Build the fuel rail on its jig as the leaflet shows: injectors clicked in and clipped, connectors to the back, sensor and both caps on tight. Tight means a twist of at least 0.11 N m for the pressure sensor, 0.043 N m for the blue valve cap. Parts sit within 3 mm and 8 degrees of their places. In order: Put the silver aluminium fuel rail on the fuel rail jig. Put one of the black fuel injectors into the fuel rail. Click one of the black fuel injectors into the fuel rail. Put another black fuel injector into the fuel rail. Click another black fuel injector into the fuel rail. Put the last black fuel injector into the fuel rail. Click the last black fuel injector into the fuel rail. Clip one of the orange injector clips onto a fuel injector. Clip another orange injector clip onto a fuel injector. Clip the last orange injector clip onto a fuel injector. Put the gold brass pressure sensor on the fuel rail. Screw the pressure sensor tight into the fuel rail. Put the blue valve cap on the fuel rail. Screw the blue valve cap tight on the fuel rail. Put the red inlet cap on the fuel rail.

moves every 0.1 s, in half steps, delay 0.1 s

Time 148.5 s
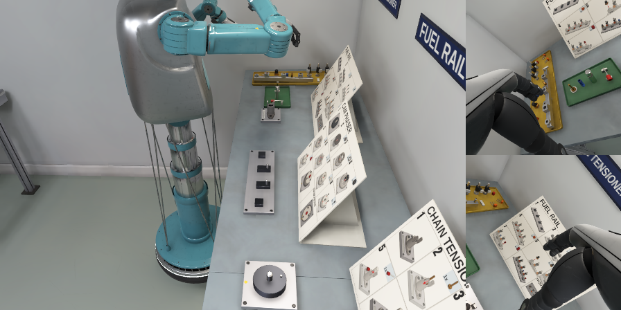C535 R542622613500600500597500526096t515488623i521606624m504606625e528591535 L494643678500600500403500474096t515512623i521394624m504394625e412634691

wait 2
R499502498501498502500e499512496
R499508496503494503500e497528491
R501514491506492504500e494544483
R503518484508490504500e490560478
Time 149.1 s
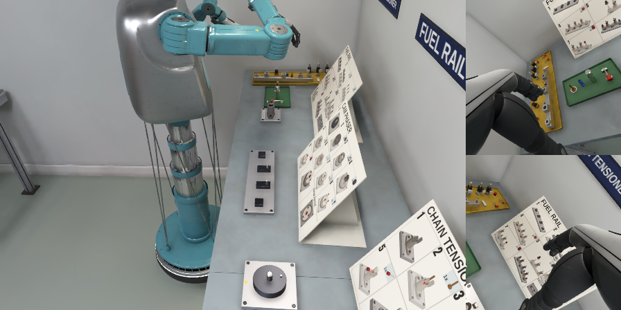C535 R542623612498600501596501529096t515488623i521606624m504606625e528596534 L493643678500600500403500474096t515512623i521394624m504394625e412633691

R506522476508490506500e484574472
R513526466508492506500e475584466
R519530453509494501500e466590459
R526538436e458592453
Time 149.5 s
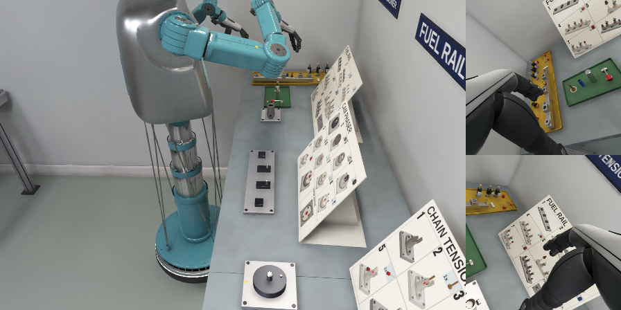C535 R544628607495600507594503535096t515488623i521606624m504606625e523612527 L494643678500600500403500474096t515512623i521394624m504394625e412634691

R529544422504500499500e449588452
R530548411499504498500e442582451
R527550403494508496500e440572451
R523548403492510494500e442560455
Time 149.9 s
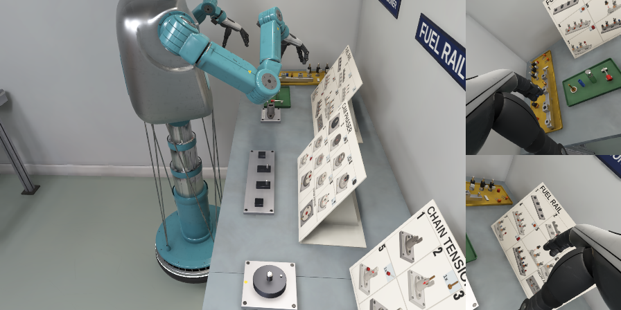C535 R550637590496599509594501534096t515488623i521606624m504606625e511630516 L494643678500600500403500474096t515512623i521394624m504394625e412633691

R518544407490510495500e445550460
R511538418488508496500e454538467
R506530434489506498500e465526474
R504518458493504498500e478514485
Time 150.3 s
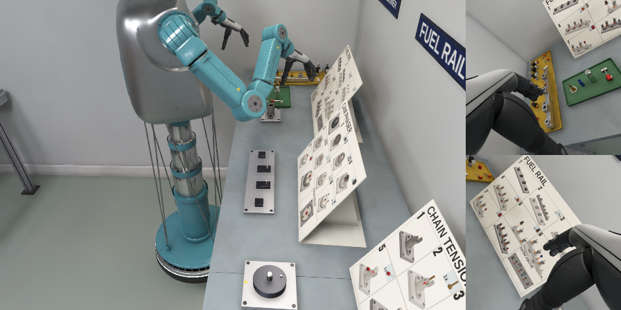C535 R553645573499600504596500529096t515488623i521606624m504606625e503637510 L493643678500600500403500474096t515512623i521394624m504394625e412634691

R502508480e489506493
hold
R500500500
hold
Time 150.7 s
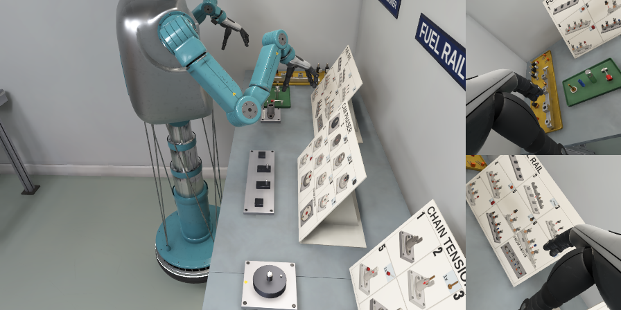C535 R554647567500600501596500527096t515488623i521606624m504606625e500639507 L494643678500600500403500474096t515512623i521394624m504394625e412634691

hold
R503526520500486500500t500503501i500497501m500497500 L520538495t500497501i500503501m500503500
R508550540500472500500t500508501i500492501m500491500 L541576490t500492501i500508501m500509500
R509566548501466502500t500512501i500489501m500488500 L553594483t500488501i500511501m500512500
R509566550503464501500t500511500i500488500m500488500 L560592483t500489500i500512500m500512500
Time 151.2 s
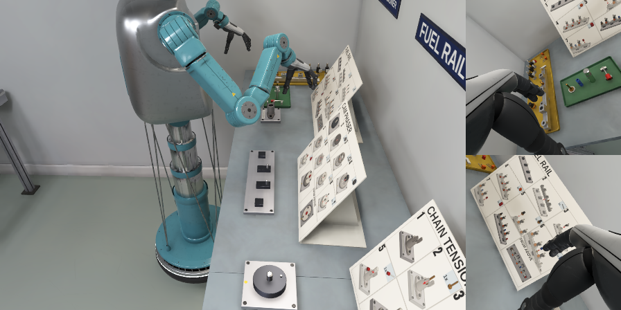C535 R555654572500600500592500539092t515493624i521600626m504601625e499640508 L499653677499600500403499474092t515507624i521400626m504399625e413638687

R507566550503462501500t500511500i500489500m500488500 L564590482t500489500i500511500m500512500
R507566549504462499500t500512500i500489500m500488500 L567584478t500488500i500511500m500512500
R509566548504464499500t500505500i500498500m500499500 L563572467t500487500i500512500m500512500
R509564550503464501500t500514500i500493500m500497500 L553560453t500488500i500511500m500512500
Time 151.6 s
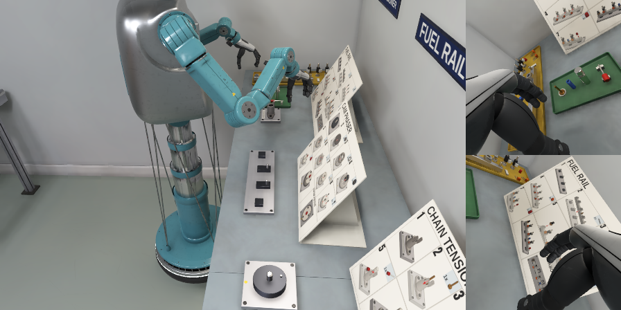C535 R556668582499600501579500562063t515507624i521586626m504586625e498641510 L512671673499600500403499474063t515492624i521415626m504414625e421644679

R511550555503462501500t500503500i500497500m500496500 L534540435t500489500i500511500m500511500
R511538562503462501500t500506500i500495500m500496500 L515522418t500498500i500502500m500501500
R509520562502468499500t501516498i500488499m500491499 L502500410499498498500t501489499i500508499m500504499
R509508556502474499500t500501500i500499500m500499500 L494482413t500499500i500503500m500503500
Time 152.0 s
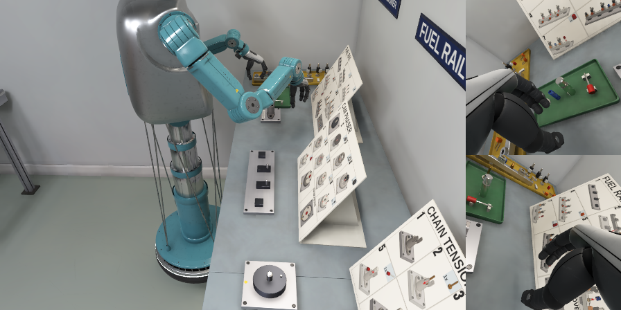C535 R558677593497600501562501578054t515513624i521582626m504583625e502639516 L518678661500600500403500474042t515482624i521425626m504425625e426648672

R508502540503482501500t500496500m500499500 L492466431i500501500m500501500
R504500522503488501500 L494460453t500491499i500507499m500504500
R501500508 L497466473t499500500i500499500m500501500
L499476490i500499500
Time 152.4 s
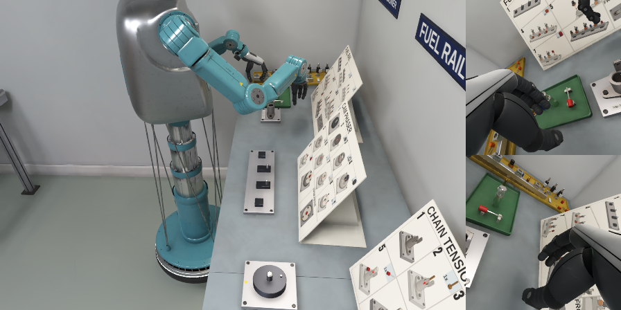C535 R559678601496600502550500586051t515515624i521580626m504581625e506636523 L517672647500600500404500473036t515479624i521428625m504426625e430651664

L499488496
Rt500499500 Lt500502500i500499500
hold
R500500500
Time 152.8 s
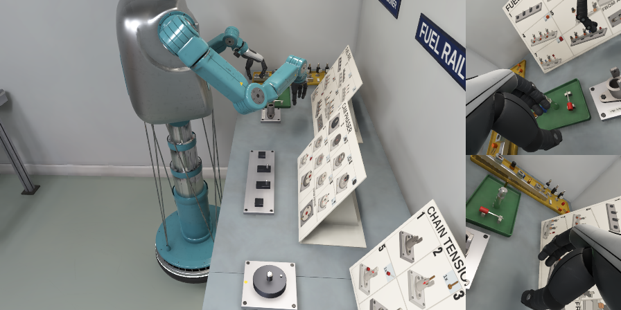C535 R559678602497600502550500587053t515513624i521581626m504581625e506636523 L517669645500600500404500473036t515479624i521428625m504428625e431651663

hold
B502502503
B508509512
B517518524
L503502508 B526528537
B533536547
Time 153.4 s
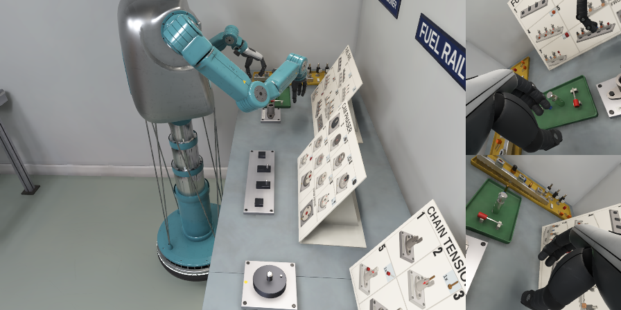C535 R561678614497600503545499589053t515512624i521581626m504581625e514636537 L516669655500600500405500468036t515479624i521428625m504428625e430651672

B537542554
B540546559
B541547561
B540545560
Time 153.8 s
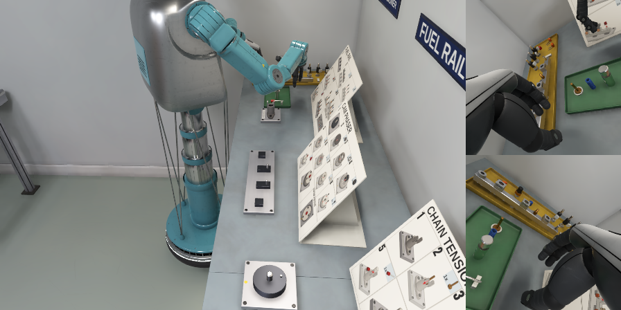C535 R564678652496600502532499595053t515512624i521581626m504581625e527636565 L514669687500600500411500455036t515479624i521428625m504428625e426651688

B537542555
B532536548
B526529538
B519520527
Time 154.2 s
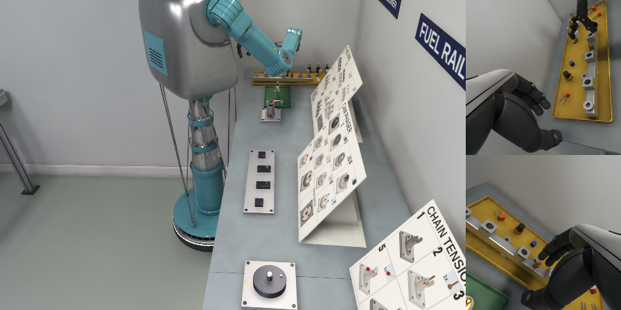C535 R559679701496600501514500599053t515512624i521581626m504581625e539636611 L503669725500600500420500439036t515479624i521428625m504428625e417651712

B510511515
hold
hold
hold
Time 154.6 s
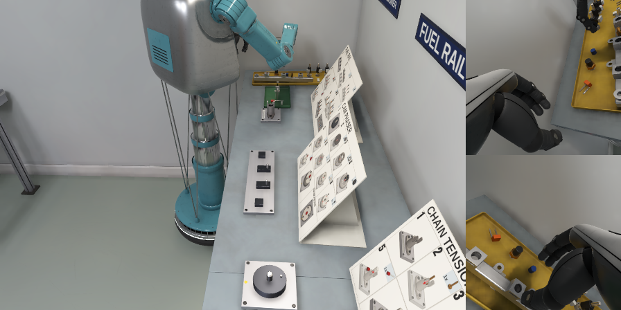C535 R557679711496600500510500600053t515512624i521581626m504581625e540636617 L500669733500600500423500436036t515479624i521428625m504428625e415651715

hold
hold
hold
hold
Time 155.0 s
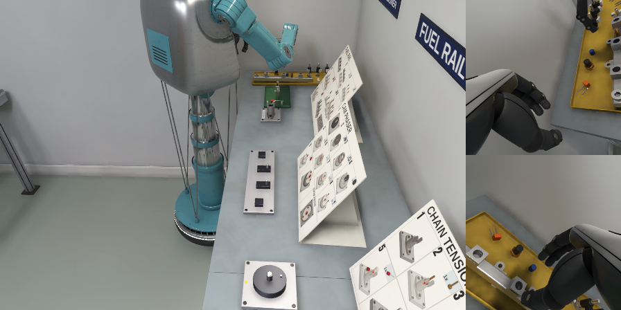C535 R557678710496600501510500599053t515512624i521581626m504581625e540636617 L500669733500600500423500436036t515479624i521428625m504428625e415651714

R497508499
R496516499500498500500
hold
hold
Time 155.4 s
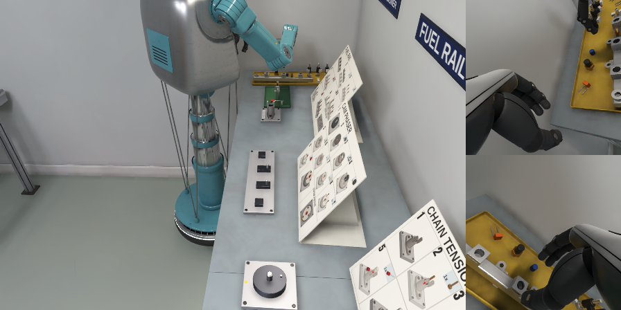C535 R556680710496600501509500600053t515512624i521581626m504581625e539637616 L500669733500600500423500436036t515479624i521428625m504428625e415651714

R500500500
hold
hold
R500514500t500505500i500495500m500495500
R500532500
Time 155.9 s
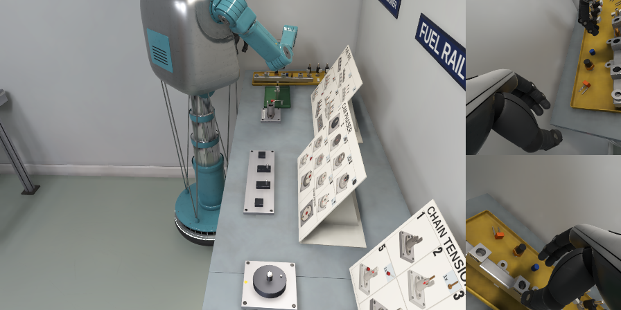C535 R556681710496600501509499600052t515513624i521580626m504580625e539637616 L500669732500600500423500436036t515479624i521428625m504428625e415651714

R499546498t500505500i500495500m500495500
R499550498t500504500i500494500m500495500
R500550500t500504500i500494500m500495500
R500544500t500504500i500494500m500495500
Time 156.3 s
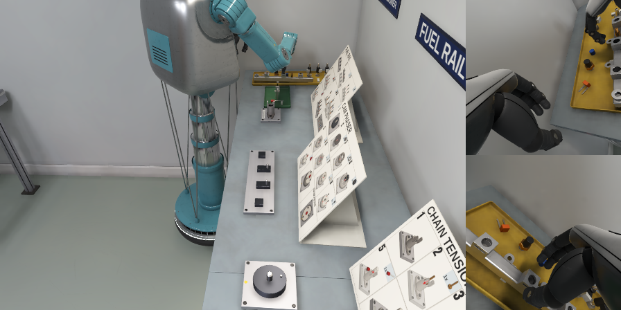C535 R556691710496600501509500600039t515519624i521573626m504573625e536638617 L500669732500600500423500436036t515479624i521428625m504428625e415651714

R500530500500500500500t500504500i500494500m500495500
R500518500t500504500i500494500m500495500
R500510500t500504500i500494500m500495500
Rt500504500i500494500m500495500
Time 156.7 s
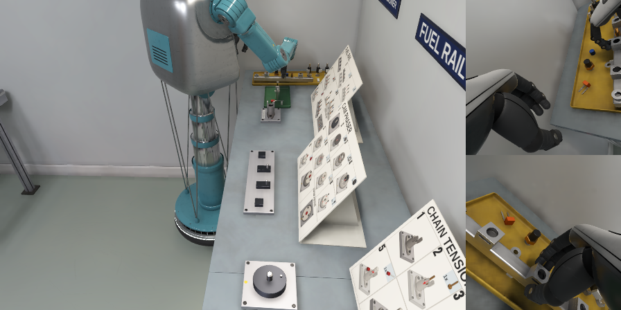C535 R556696710496600501509500600028t515523624i521566626m504567625e535639618 L500669732500600500423500436036t515479624i521428625m504428625e415651714

Rt500505500i500499500m500495500
Rt500505500m500495500
Rt500505500m500500499
Rt499500500i500498500m500499500
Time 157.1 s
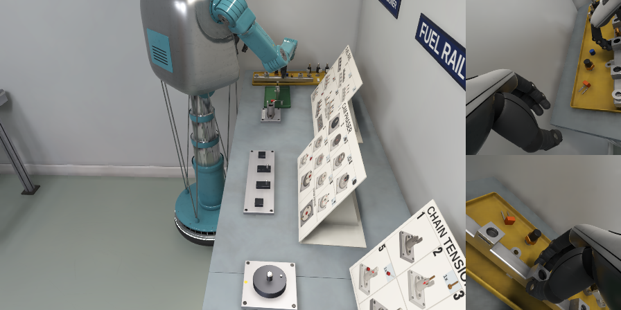C535 R556696710496600501509500600022t516528625i521565626m504565625e535639618 L500669732500600500423500436036t515479624i521428625m504428625e415651714

Rt500510497i500491497m500495498
Rt502521493i499483495m500490497
Rt503529489i499479492m500488495
Ri499481493
Rt503529489i499481493
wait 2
R500480500
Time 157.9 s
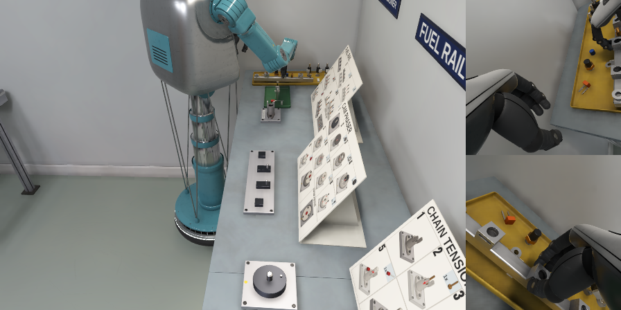C535 R556696710496600501509500600018t515529624i521562625m504563625e535639618 L500669732500600500423500436036t515479624i521428625m504428625e415651714

R500458500
R500436500500506500500
R498426494500510500500
R498428482500518500500
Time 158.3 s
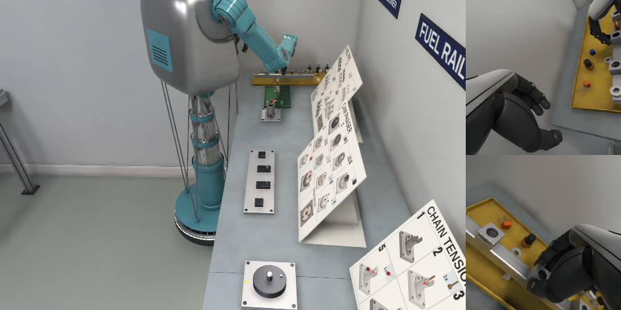C535 R556688709496600500512500599018t515529624i521562626m503563625e537638616 L500669732500600500423500436036t515479624i521428625m504428625e415651714

R495438468499524498500
R490452455499530498500
R488462447499534498500
R488472443499536498500
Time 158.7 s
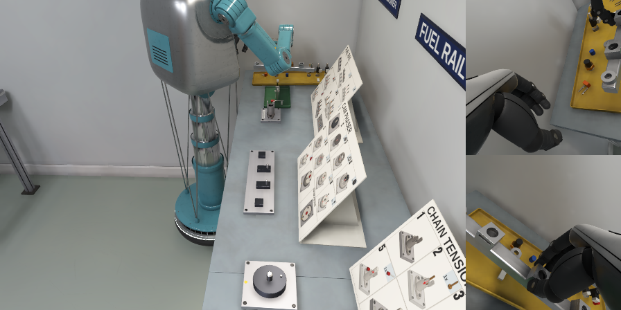C535 R555676702497600501530500595018t515529624i521562626m503563625e536642607 L500669733500600500423500436036t515479624i521428625m504428625e415651714

R487480441497536499500
R489488438497536499500
R488494436497538499500
R487498434497538499500
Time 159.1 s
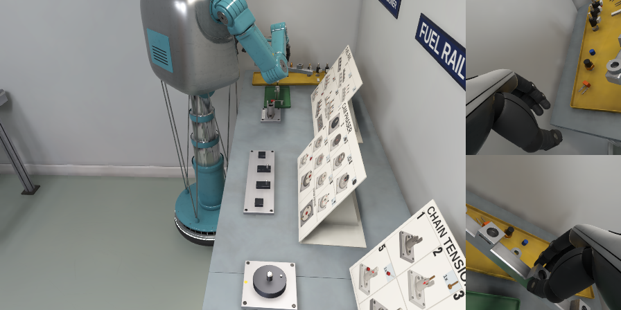C535 R553672691498600501551500586018t515529624i521562626m503563625e533645600 L500669733500600500423500436036t515479624i521428625m504428625e415651714

R487500434497536499500
R488500443497532499500
R490500453497526499500
R493498469497518499500
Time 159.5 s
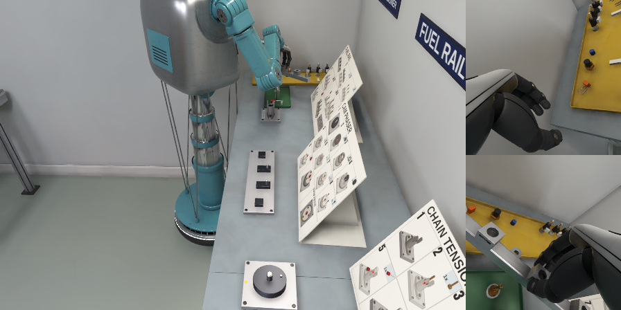C535 R550672677499600501573500568018t515529624i521562626m503563625e525649590 L500669732500600500423500436036t515479624i521428625m504428625e415651714

R498498482498510501500
R499498492
hold
hold
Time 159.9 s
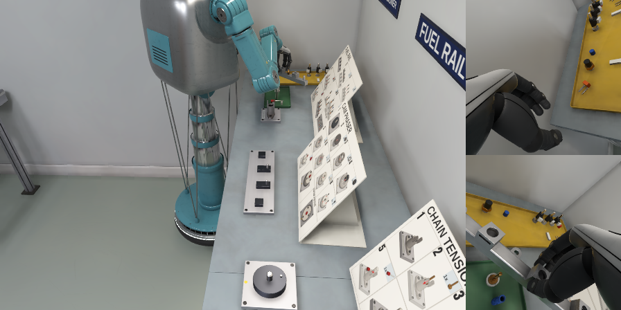C535 R550673673499600500577501563018t515529624i521562626m503563625e524649589 L500669733500600500423500436036t515479624i521428625m504428625e415651714

hold
B500499497
B499498489
R500498500 B498497478
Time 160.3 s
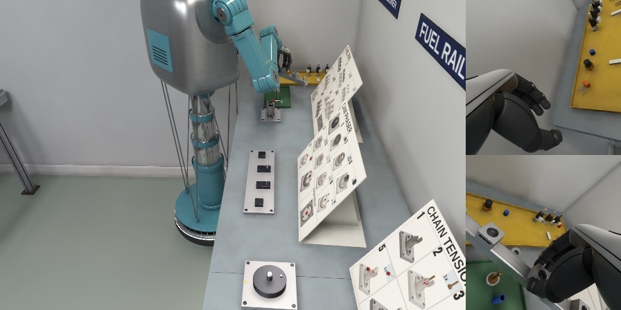C535 R550673672499600500578501563018t515529624i521562626m503563625e524649588 L501669732500600500422500437036t515479624i521428625m504428625e416651714

B498496467
B498494456
B497493447
B496492439
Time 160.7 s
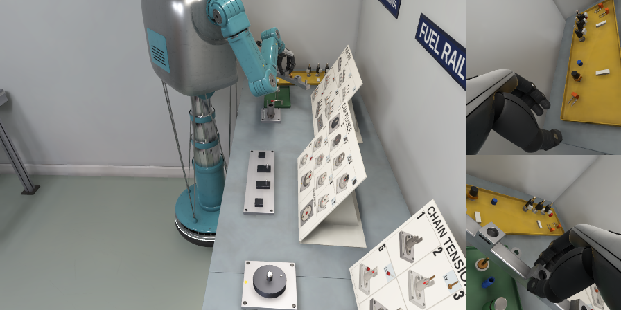C535 R554673658499600500584501554018t515529624i521562626m503563625e517649576 L512669723500600500416500446036t515479624i521428625m504428625e427651716

B496491432
B496490427
B495489424
B495489423
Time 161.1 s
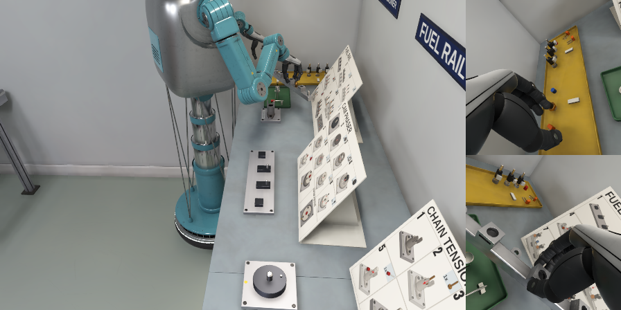C535 R557673635499600500593501538018t515529624i521562626m503563625e508649563 L527669707500600500407500462036t515479624i521428625m504428625e441651715

B495490423
B496490425
B496491430
B496491435
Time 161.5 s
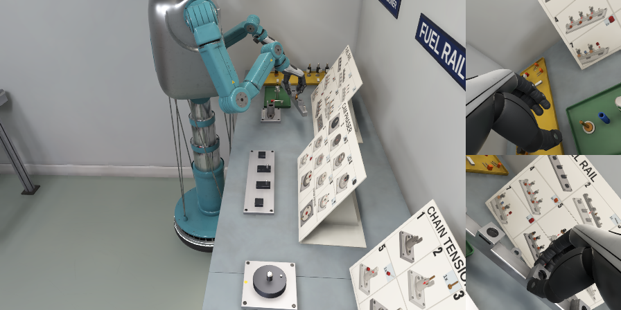C535 R554673602499600500599501512018t515529624i521562626m503563625e485649543 L544669678500600500401500488036t515479624i521428625m504428625e465651708

B496492442
B497493451
B498495461
B499496471
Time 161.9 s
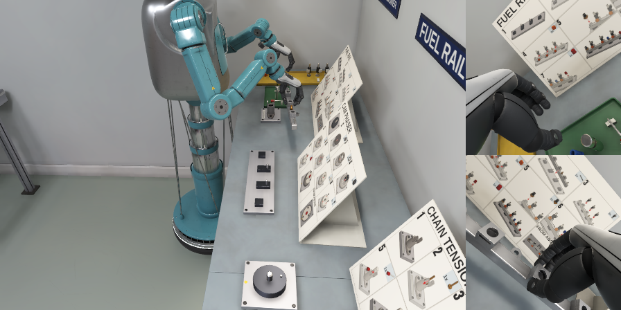C535 R548673583499600501600501497018t515529624i521562626m503563625e474649536 L550669660500600500400500503036t515479624i521428625m504428625e474651703

B499498482
hold
hold
hold
